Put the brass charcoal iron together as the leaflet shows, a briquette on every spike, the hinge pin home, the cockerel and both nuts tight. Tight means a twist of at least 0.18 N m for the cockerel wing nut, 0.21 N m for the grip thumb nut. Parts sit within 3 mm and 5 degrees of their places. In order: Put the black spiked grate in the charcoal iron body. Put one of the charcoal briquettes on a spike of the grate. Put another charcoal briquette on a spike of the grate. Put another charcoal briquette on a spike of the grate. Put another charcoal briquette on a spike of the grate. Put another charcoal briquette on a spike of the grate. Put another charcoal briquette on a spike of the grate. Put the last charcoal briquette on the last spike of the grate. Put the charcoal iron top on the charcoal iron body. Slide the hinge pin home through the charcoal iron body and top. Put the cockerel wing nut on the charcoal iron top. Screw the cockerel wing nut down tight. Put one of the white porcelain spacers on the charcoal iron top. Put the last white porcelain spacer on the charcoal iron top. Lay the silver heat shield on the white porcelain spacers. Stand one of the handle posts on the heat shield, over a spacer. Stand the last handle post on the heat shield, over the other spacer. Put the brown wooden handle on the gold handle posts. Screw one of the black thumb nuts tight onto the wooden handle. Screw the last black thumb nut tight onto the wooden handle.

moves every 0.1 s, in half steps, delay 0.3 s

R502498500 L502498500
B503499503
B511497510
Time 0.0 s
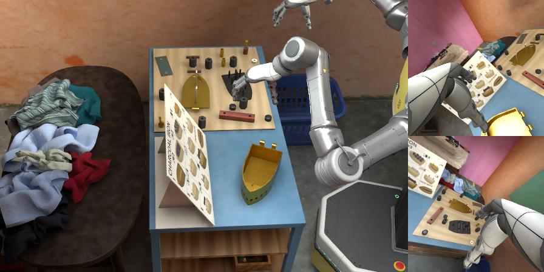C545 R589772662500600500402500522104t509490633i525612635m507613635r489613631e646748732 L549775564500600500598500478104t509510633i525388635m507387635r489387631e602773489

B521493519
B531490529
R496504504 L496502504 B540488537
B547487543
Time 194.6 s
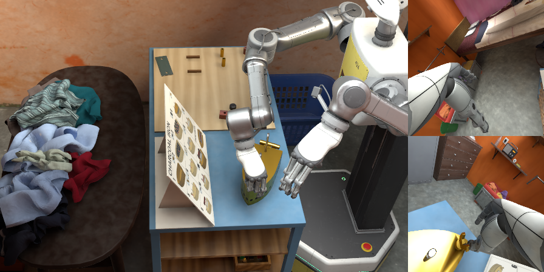C545 R550833520500600500541500409028t514521634i516584635m507547580r489543571e558770626 L566745457500600500572500570104t509510633i525388635m507387635r489387631e665733470

R526498515
R529498510500500500500
R530498502
R528498493t500502500
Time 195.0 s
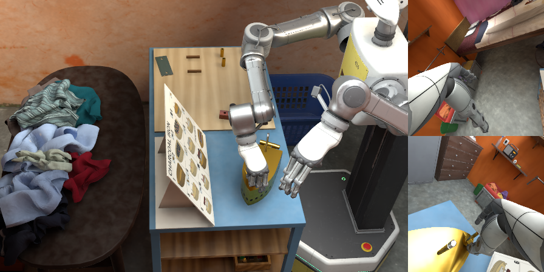C545 R553833525500600500541500409034t513515634i516584635m507547580r489543571e555769632 L566745457500600500572500570104t509510633i525388635m507387635r489387631e665733470

R523498484t501504500
R518498479t501505500
R509496475t501507500
R501496474t501507500e519502467
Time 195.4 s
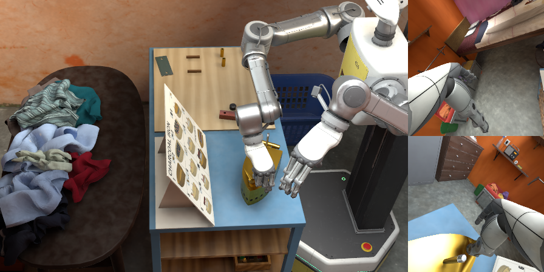C545 R558833524500600500541500409037t512513634i516584635m507547580r489543571e554768633 L566745457500600500572500570104t509510633i525388635m507387635r489387631e665733470

R492498476t501507500e519500465
R485498481t501506500e518498469
R478498490e515500476
R474498497e512502482
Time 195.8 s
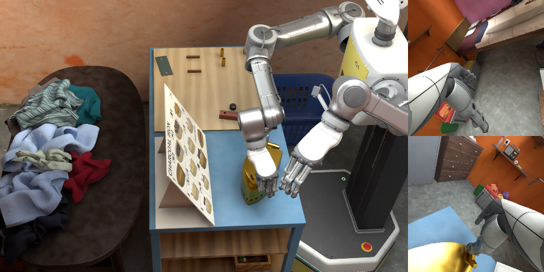C545 R559833519501600500541500409033t513517634i516584635m507547580r489543571e557768628 L566745457500600500572500570104t509510633i525388635m507387635r489387631e665733470

R473500505
R473500511t500498499
R480500520t499496499
R484500528t499494500
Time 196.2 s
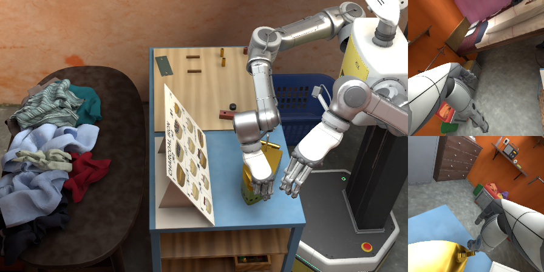C545 R555833516500600500541500409026t514523634i516584635m507547580r489543571e560767623 L567745457500600500572500570104t509510633i525388635m507387635r489387631e665734470

R494500531t499493500
R502498531t499492501
R511498529
R516498523t499495501
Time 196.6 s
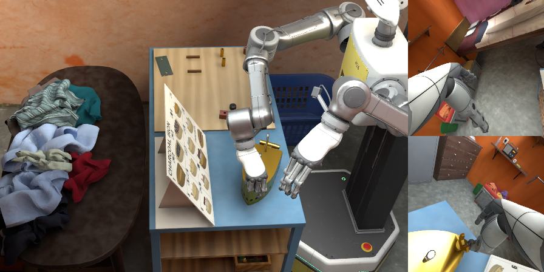C545 R550833520500600500541500409027t514522633i516584635m507547580r489543571e558768625 L566745457500600500572500570104t509510633i525388635m507387635r489387631e665734470

R513498515
hold
hold
R504498503t500501500
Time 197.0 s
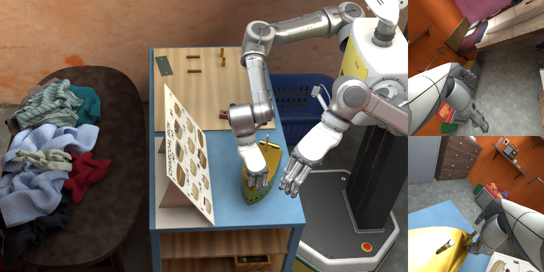C545 R552833525500600500541500409034t513515634i516584635m507547580r489543571e555767631 L566745457500600500572500570104t509510633i525388635m507387635r489387631e665734470

R513498507t500502499
R523498509t501503499
R530496502
R529496496t501503500
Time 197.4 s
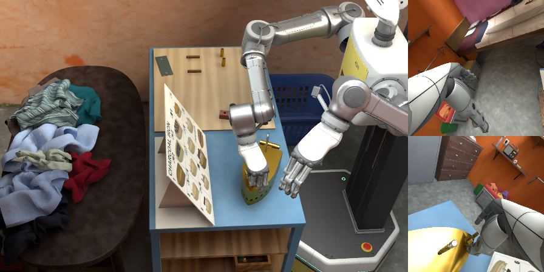C545 R552833525500600500541500409035t513514634i516584635m507547580r489543571e555767632 L566745457500600500572500570104t509510633i525388635m507387635r489387631e665734470

R527498487t501504500
R520500480t501505500
R511498476t501506500
R503498476t501506500
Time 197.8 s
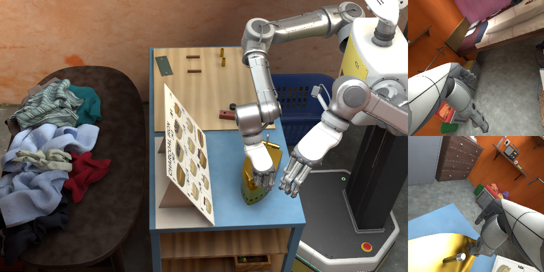C545 R557833525500600500541500409035t513514634i516584635m507547580r489543571e555765632 L566745457500600500572500570104t509510633i525388635m507387635r489387631e665734470

R494498476t501506500
R488498479t501505500
R480498486
R475498493
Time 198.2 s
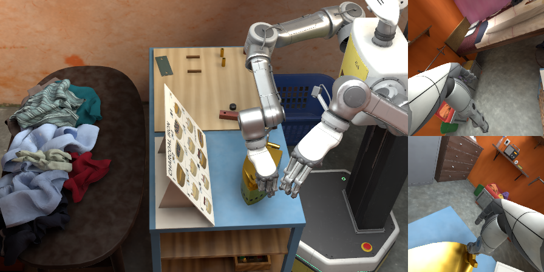C545 R559833519500600500541500409032t513518634i516584635m507547580r489543571e557766628 L566745457500600500572500570104t509510633i525388635m507387635r489387631e665734470

R473498503t500499500
R475500511t499497500e503500496
R480500519t499495500e498494502
R483500523t499493501
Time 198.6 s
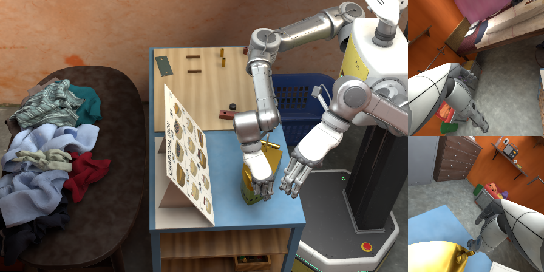C545 R555833516501600500541500409026t514524634i516584635m507547580r489543571e560769623 L567745457500600500572500570104t509510633i525388635m507387635r489387631e665734470

R490498529t499492501
R498498532t499492500
R510498531t499494500
R519498526
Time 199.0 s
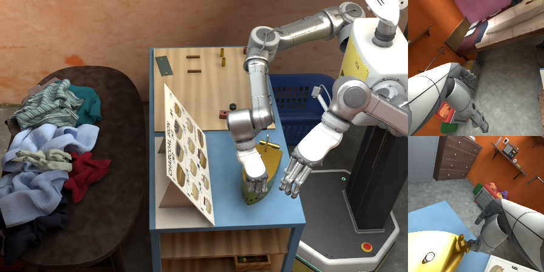C545 R550833519500600500541500409028t514522634i516584635m507547580r489543571e559768625 L566745457500600500572500570104t509510633i525388635m507387635r489387631e665734470

R525496519
R528496514
R528498503
R525500497t500502500
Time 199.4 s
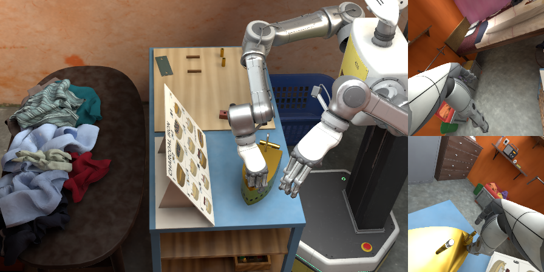C545 R552833525500600500541500409034t513515634i516584635m507547580r489543571e555766631 L566745457500600500572500570104t509510633i525388635m507387635r489387631e665734470

R513500498t501503500
R495500507500504500500t501505500
R472502519500524500500t501506500e495480517
R460506527500540500500e493460523
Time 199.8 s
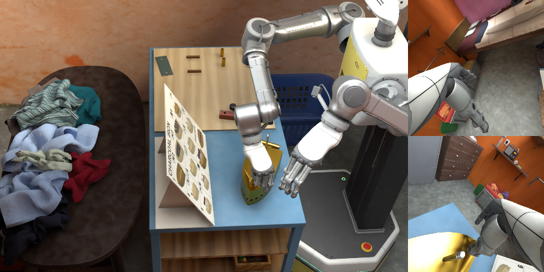C545 R557833525500600500541500409036t512513634i516584635m507547580r489543571e555765632 L566745457500600500572500570104t509510633i525388635m507387635r489387631e665734470

R471502521500532500500t500501500
hold
R502498502
hold
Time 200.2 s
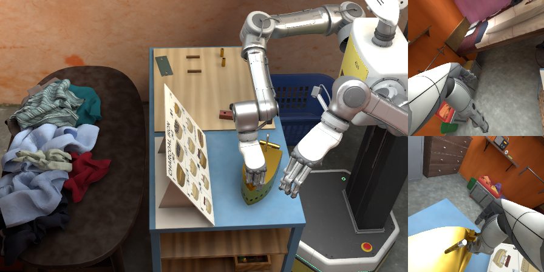C545 R551834528500600500524500403031t513519634i516584635m507547580r489543571e554760636 L566745457500600500572500570104t509510633i525388635m507387635r489387631e665734470

hold
Re498518502
Re494536509
R502498502498498502500t500502500i500498500e492544509
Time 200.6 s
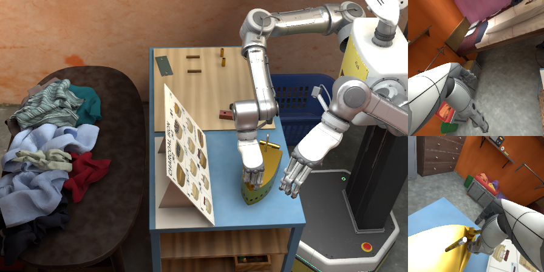C545 R550834528500600500521500402031t513518634i516584635m507547580r489543571e554758636 L566745457500600500572500570104t509510633i525388635m507387635r489387631e665734470

R502498502498488502500t501505500i500495500e496542501
R502498502500478500500
R504500501500472500500t501504500i500495500
R504500501500472500500t501504500i500495500
